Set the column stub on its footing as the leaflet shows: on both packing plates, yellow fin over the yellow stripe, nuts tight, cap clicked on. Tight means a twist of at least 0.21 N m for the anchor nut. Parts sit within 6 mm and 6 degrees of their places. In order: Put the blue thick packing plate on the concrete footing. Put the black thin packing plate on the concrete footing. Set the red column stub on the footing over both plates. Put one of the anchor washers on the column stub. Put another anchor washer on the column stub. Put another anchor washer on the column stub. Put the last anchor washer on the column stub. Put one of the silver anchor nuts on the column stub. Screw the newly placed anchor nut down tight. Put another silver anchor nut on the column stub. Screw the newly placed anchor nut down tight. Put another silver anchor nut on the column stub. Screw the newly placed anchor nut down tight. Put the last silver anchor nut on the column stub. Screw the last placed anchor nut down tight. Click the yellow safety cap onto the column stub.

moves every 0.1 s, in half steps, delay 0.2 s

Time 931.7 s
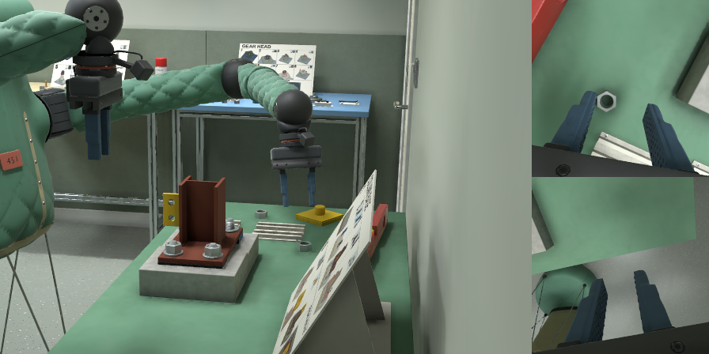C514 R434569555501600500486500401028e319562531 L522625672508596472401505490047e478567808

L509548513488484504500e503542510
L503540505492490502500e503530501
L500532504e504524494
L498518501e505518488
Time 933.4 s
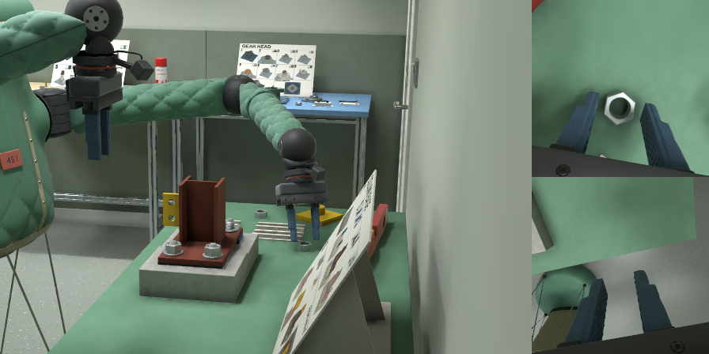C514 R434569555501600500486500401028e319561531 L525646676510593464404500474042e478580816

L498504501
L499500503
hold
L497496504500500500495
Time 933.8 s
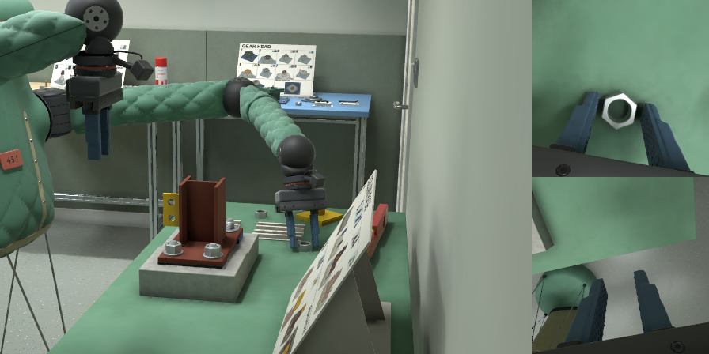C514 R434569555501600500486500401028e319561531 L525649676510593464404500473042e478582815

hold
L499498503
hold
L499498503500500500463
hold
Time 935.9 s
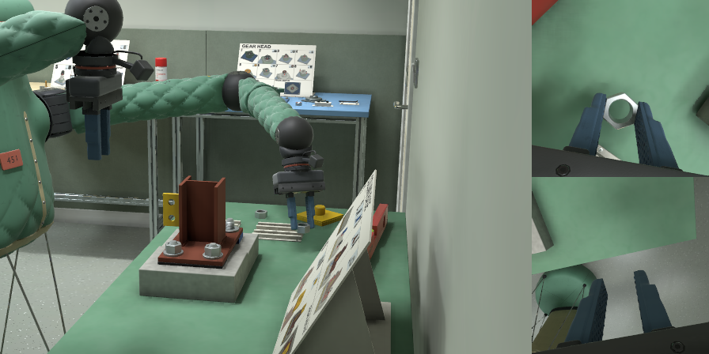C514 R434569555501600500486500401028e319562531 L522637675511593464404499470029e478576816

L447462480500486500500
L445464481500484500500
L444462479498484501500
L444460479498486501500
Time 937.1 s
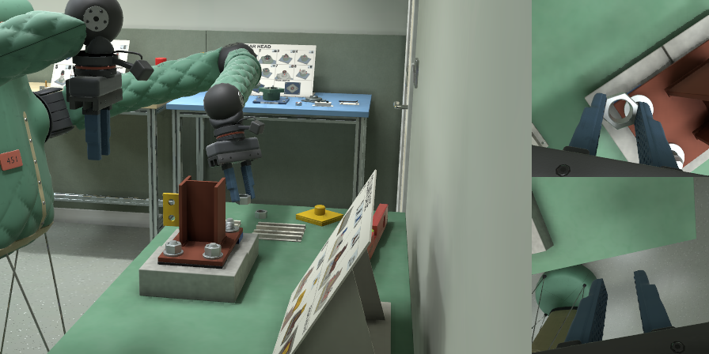C514 R434569555501600500486500401028e319562531 L488617659522592469420500440029e477556802

L487514497498498501500
L493510499
R497496504
hold
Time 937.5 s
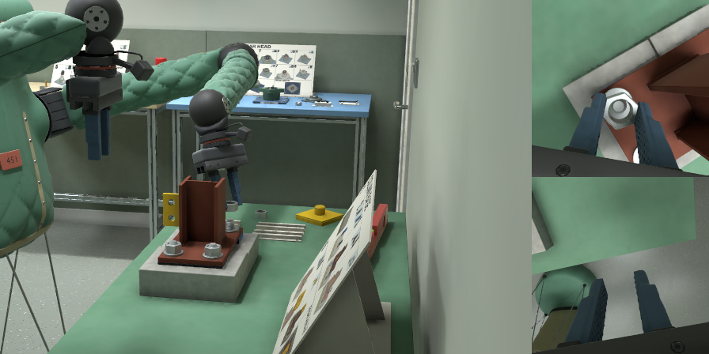C514 R434569555501600500486500401028e319561531 L483620656524592470423499436029e478556798

hold
hold
hold
hold
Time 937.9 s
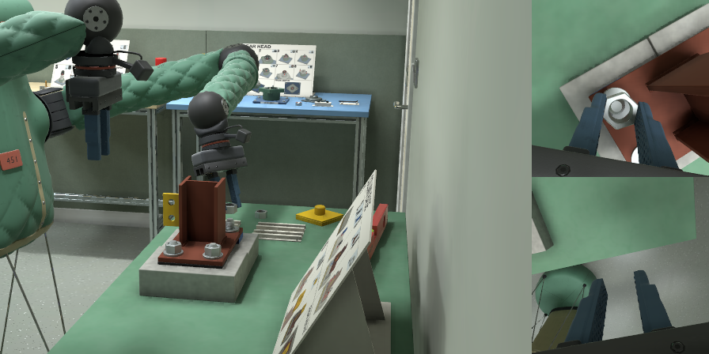C514 R434569555501600500486500401028e319562531 L483621655524592470423499436029e478556797

L500498504
L499500503
L499502503502500499500
L499502503
L499502503
L499504503
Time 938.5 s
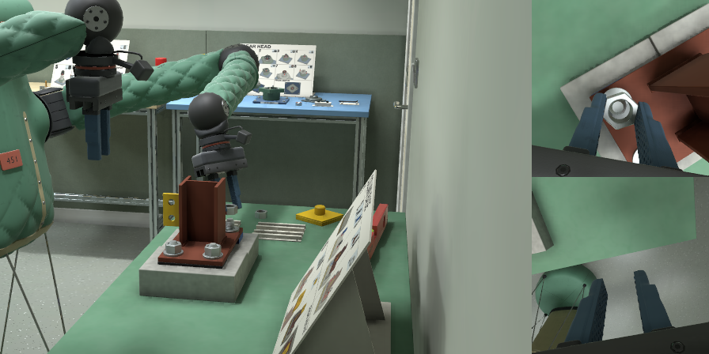C514 R434569555501600500486500401028e319562531 L483622655524593471423500436029e478556797

L500504504
L499504503
L499504503
L498506501
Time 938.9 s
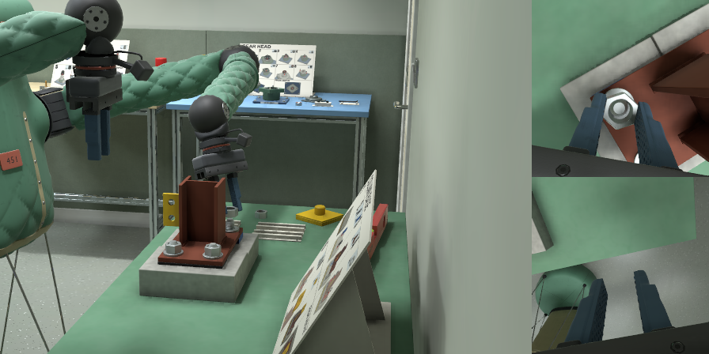C514 R434569555501600500486500401028e319562531 L483623656524593471423500436029e478557797

L497506504
L497504504
L499502503
L499504503
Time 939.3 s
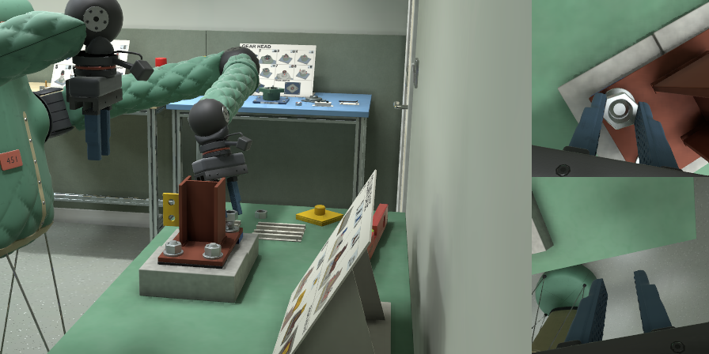C514 R434569555501600500486500401028e319562531 L483625656524593471423500436029e478558797

L499504503
L499504503
L499506503
L499506503
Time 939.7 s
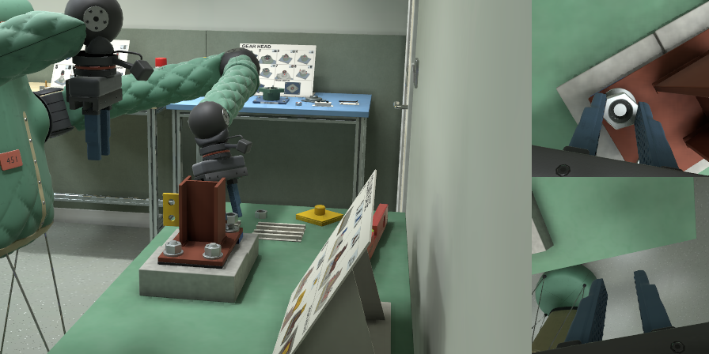C514 R434569555501600500486500401028e319562531 L483627656524593471423500436029e479559797

L499508503
hold
L499498503
hold
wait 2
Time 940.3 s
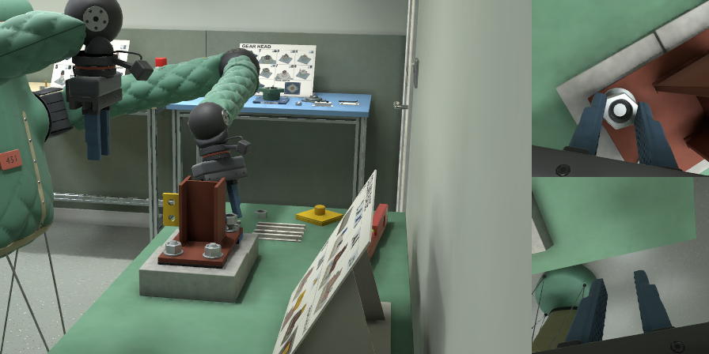C514 R434569555501600500486500401028e319561531 L483627655524593471423500437029e479560797

hold
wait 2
L499500503500502500500
L499500503500516500500
L499500503500532500500
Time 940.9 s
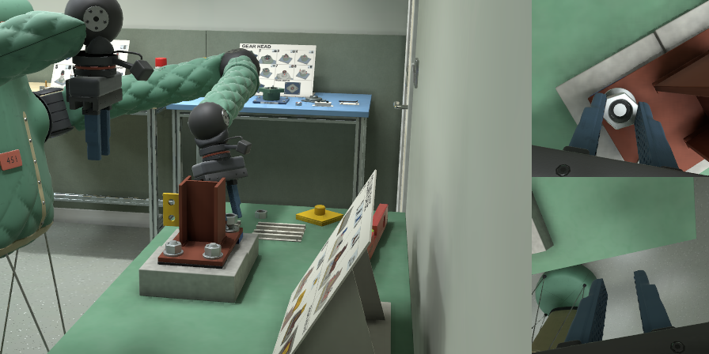C514 R434569555501600500486500401028e319561531 L483627655524593471423500437029e479560797

L499500503500540500500
L499500503500540500500
L499500503500540500500
L499502503500540500500
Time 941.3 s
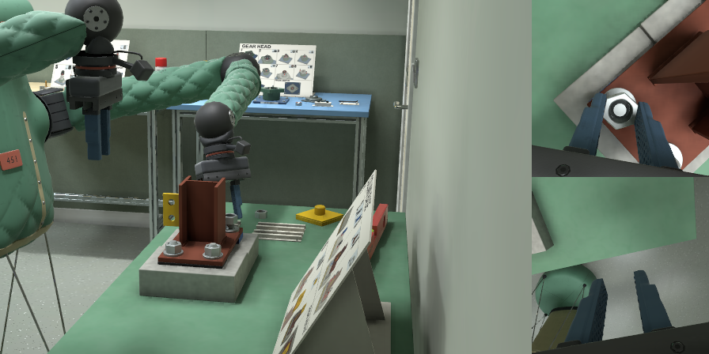C514 R434569555501600500486500401028e319561531 L483627655517593466410500456029e479562799

L499502503500540500500e504522495
L499502503500540500500
L499502503500540500500
L499502503500540500500
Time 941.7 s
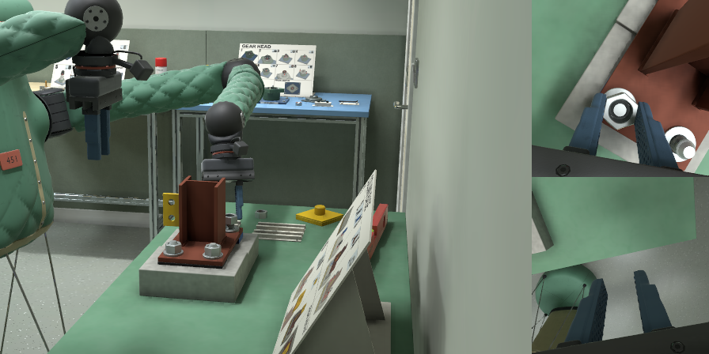C514 R434569555501600500486500401028e319561531 L483627655506593463401500484029e479566802

L499502503500540500500
L499502503500540500500
L499502503500542500500
L499502503500542500500
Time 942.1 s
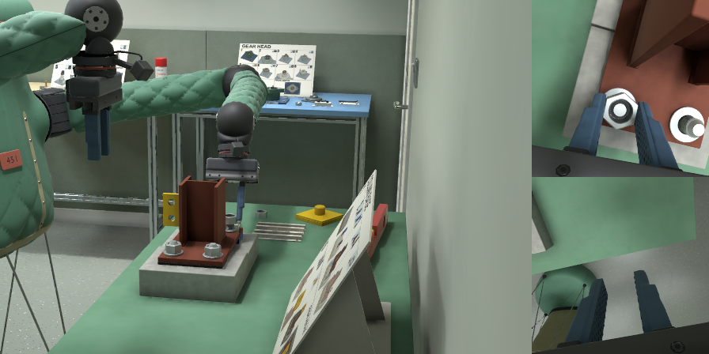C514 R434569555501600500486500401028e319561531 L482627655495593463401500513029e480571802

L499500503500540500500
L499500503502540499500
L499500503500540500500
L499500503500540500500e505514470
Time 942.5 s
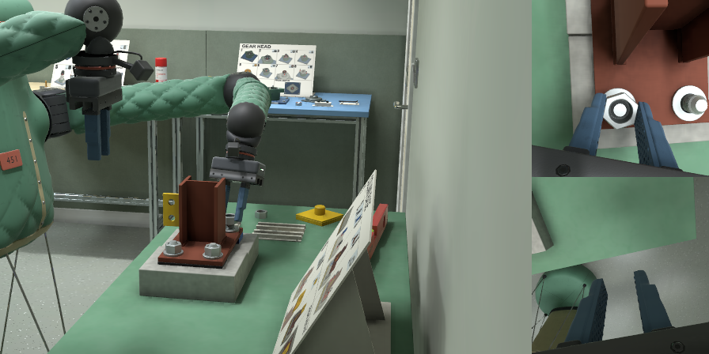C514 R434569555501600500486500401028e319561531 L482627655484593466410500543029e481576801

L499500503502540499500
L499500503500540500500
L500500504500540500500
L500500504500540500500
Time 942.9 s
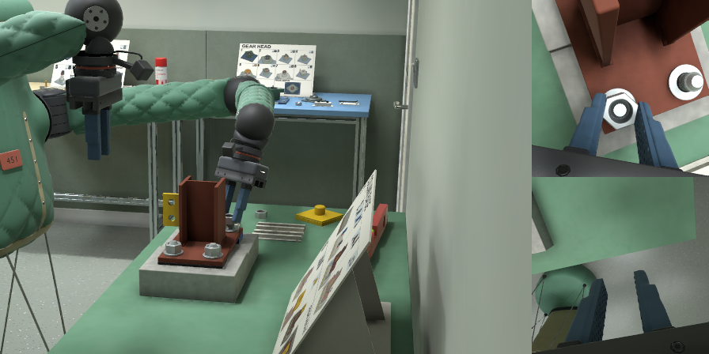C514 R434569555501600500486500401028e319561531 L482627655475593473426500567029e482578797

L500500504500540500500
L500500504500540500500
L500500504500540500500
L500500504500540500500
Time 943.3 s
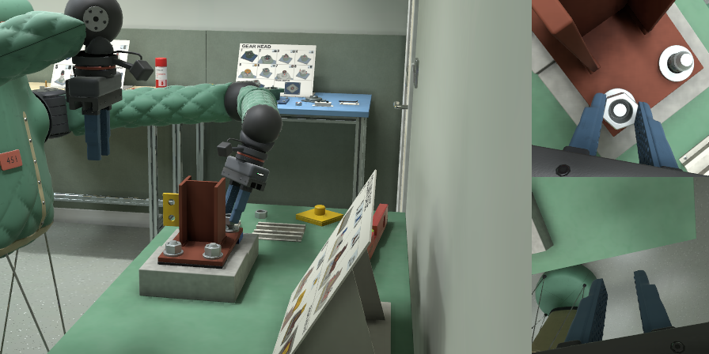C514 R434569555501600500486500401028e319561531 L481627655468593481449500586029e482581793

L500500504500540500500
L500500504500538500500
L500500504502526499500
hold
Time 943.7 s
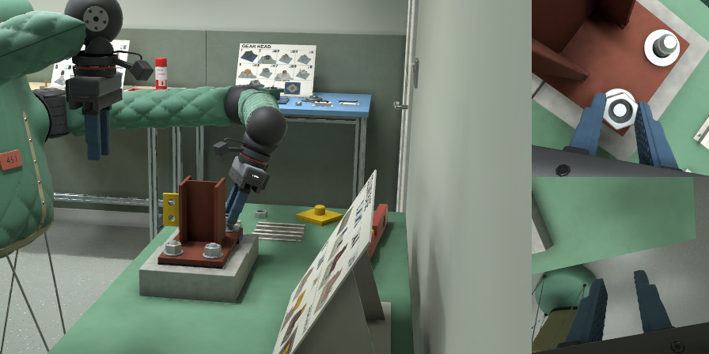C514 R434569555501600500486500401028e319561531 L481627655464593491476500597029e483583787

hold
L499496503500500500500
hold
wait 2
L499498503500500500515
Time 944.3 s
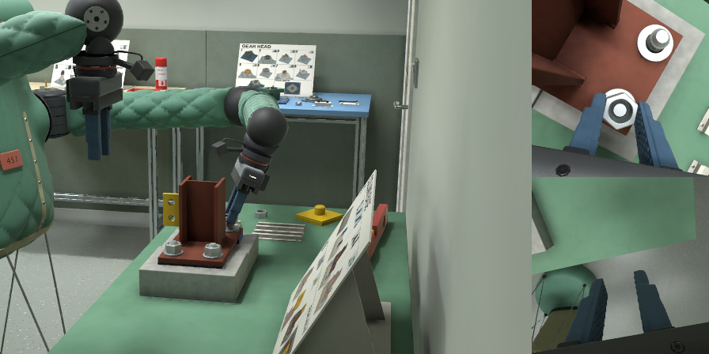C514 R434569555501600500486500401028e319561531 L481627655463593494483500599029e483583785

L499498503500500500514
hold
hold
hold
L497498504500486500500
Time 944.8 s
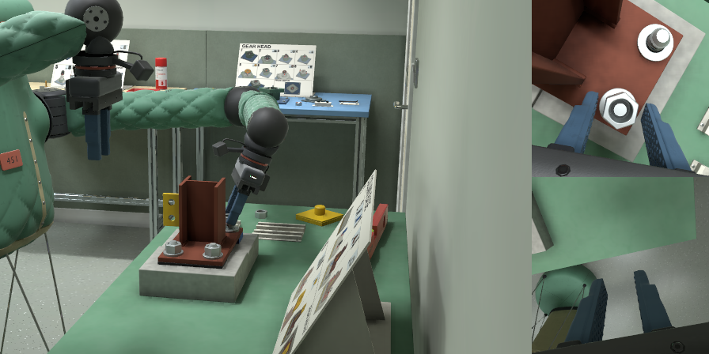C514 R434569555501600500486500401028e319561531 L481627655463593494483499599043e483583785

L499500503500470500500
L501498502500462500500
L501496502500460500500
L498496501500460500500
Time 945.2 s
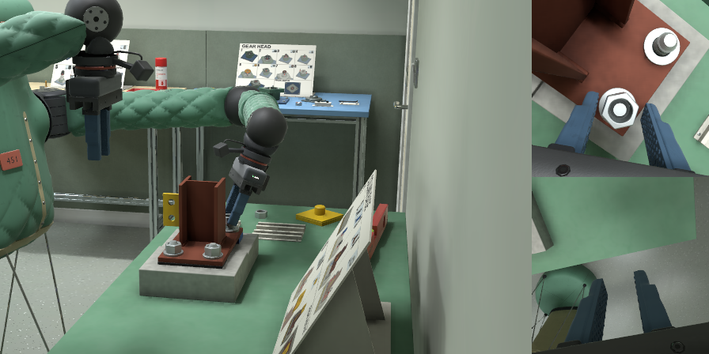C514 R434569555501600500486500401028e319561531 L481628655464593489470499595043e483583787

L499498503500460500500
L499496503499460498500
L499496503499460498500e498492514
L499496503500462500500
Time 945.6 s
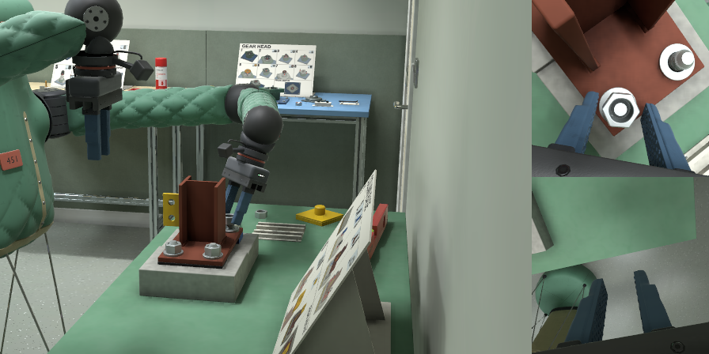C514 R434569555501600500486500401028e319561531 L482628655469593480443499582043e483583792

L499496503498462501500
L498496501498460501500
L501496502499460498500
L499496503499460498500e497484508
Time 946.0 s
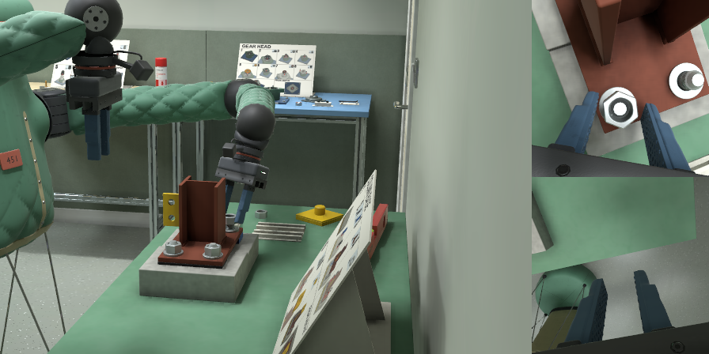C514 R434569555501600500486500401028e319561531 L482627655476593471421499562043e482580797

L498498501500460500500
L498498501500460500500
L501496502500460500500
L499498503500460500500
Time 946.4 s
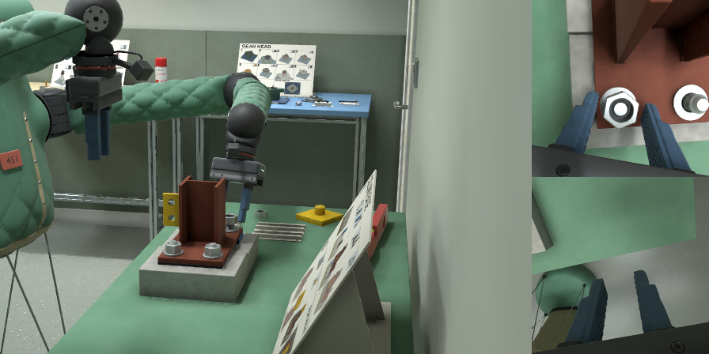C514 R434569555501600500486500401028e319562531 L482627655486593465406499535043e481576801

L499498503500460500500
L499496503499460498500
L499496503499462498500
L499496503500460500500e499480489
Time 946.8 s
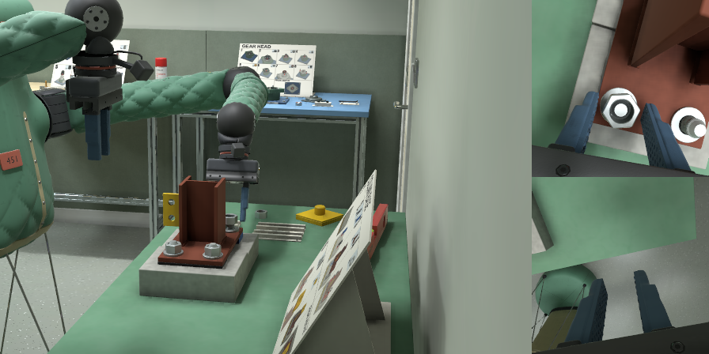C514 R434569555501600500486500401028e319562531 L483627655497593463400499506043e480572802

L499496503500462500500
L499496503500460500500
L499496503500460500500
L499496503499460498500
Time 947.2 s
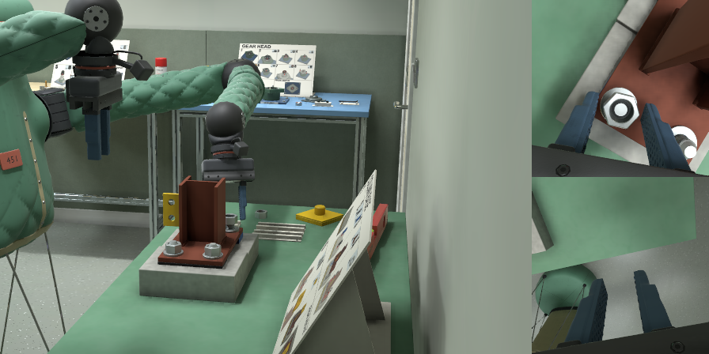C514 R434569555501600500486500401028e319561531 L483627655508593464403500477043e479567802

L499496503499460498500
L500496504500460500500e500484473
L500496504500462500500
L499496503500476500500
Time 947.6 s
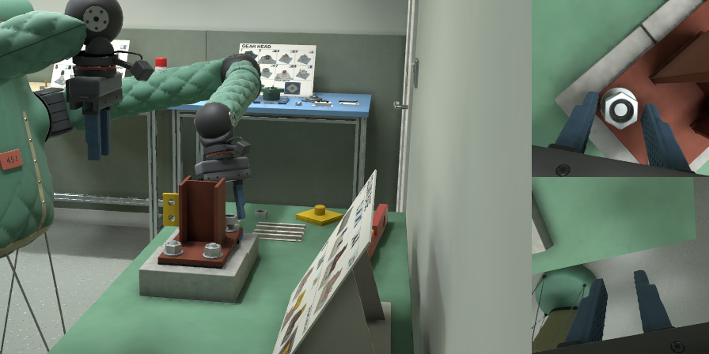C514 R434569555501600500486500401028e319561531 L483627656519593468414500449043e479563799

L499498503500490500500
hold
hold
L496496502500500500496
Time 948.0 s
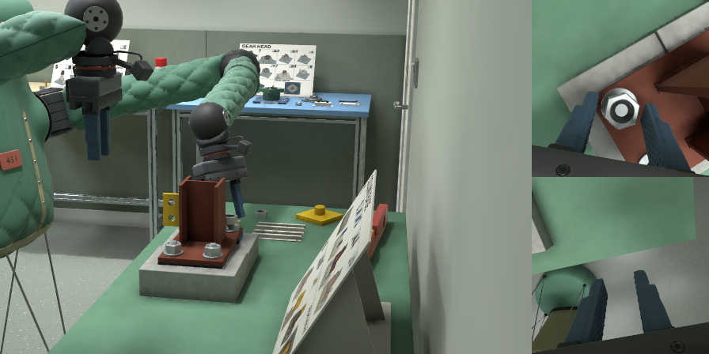C514 R434569555501600500486500401028e319561531 L483627656524593471423500436043e479560797

hold
L496496502
L497496504500500500496
hold
L499498503500500500496
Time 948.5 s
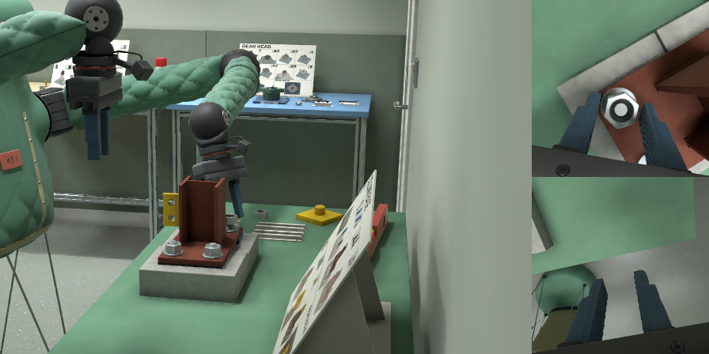C514 R434569555501600500486500401028e319561531 L483627656524593471423500436039e479560797

L498498501
L499498503499500498496
hold
L499498503500500500496
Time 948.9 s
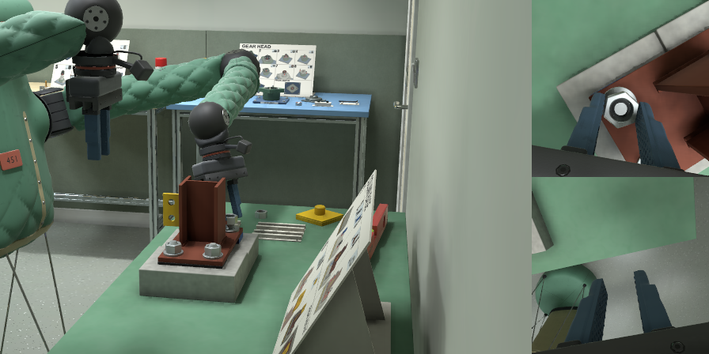C514 R434569555501600500486500401028e319561531 L483627656524593471423500436031e479560797

hold
hold
L499498503500516500500
L499498503500534500500
L499498503500540500500
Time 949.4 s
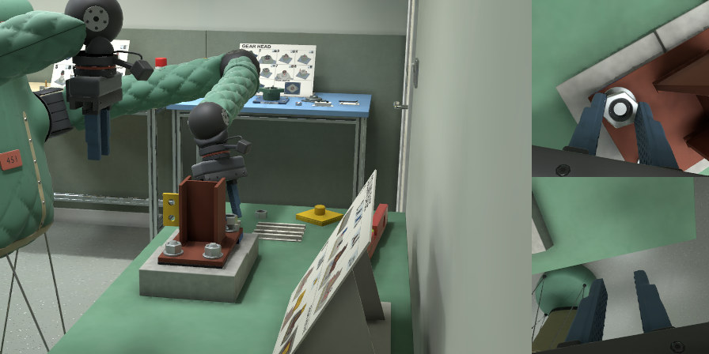C514 R434569555501600500486500401028e319561531 L483627656524593471423500436029e479560797

L499498503500540500500
L499498503500540500500e504520507
L500498504500540500500
L500498504500540500500
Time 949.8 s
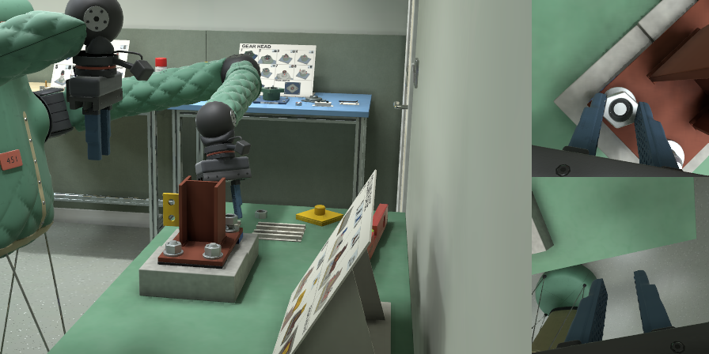C514 R434569555501600500486500401028e319561531 L483627655515593466409500459029e479564800

L499498503500540500500
L499498503500540500500
L500498504500540500500
L500498504500540500500
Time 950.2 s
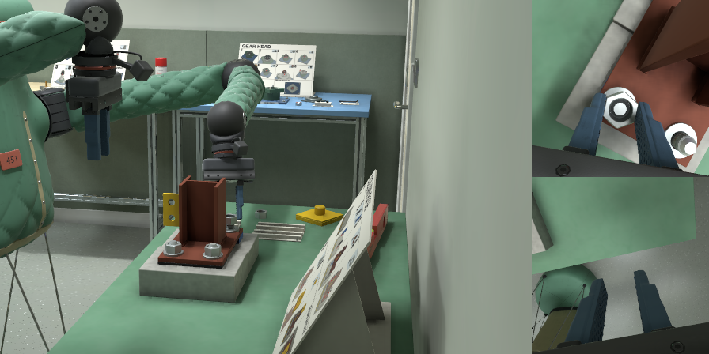C514 R434569555501600500486500401028e319561531 L482627655504593463401500488029e480568802

L500498504500540500500
L500498504499540498500
L500498504499540498500
L500498504500540500500e505518479
